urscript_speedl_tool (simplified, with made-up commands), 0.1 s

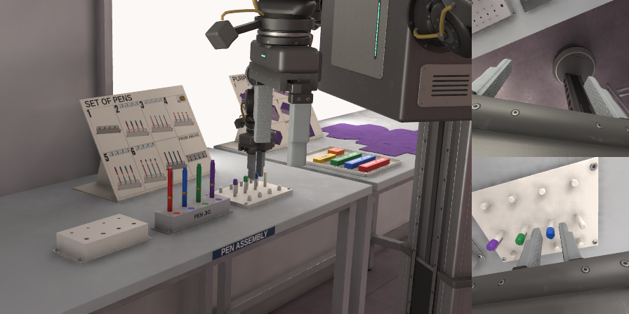R 74 543 1954, 0 100 0, 64 0 77, 26. L 58 194 836, 0 100 0, -29 0 96, 110. Base. Camera 1465, 1 25 97, 100 -3 0

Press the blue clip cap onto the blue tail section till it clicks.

right: speedl(in_tool([0.000, 0.000, 0.000, 0.00, 0.00, 0.00]), a=5)
right: rq_move(194)
left: speedl(in_tool([0.000, 0.000, 0.000, 0.00, 0.00, 0.00]), a=5)
left: rq_move(0)
set_base([0.000, 0.000, 0.00])
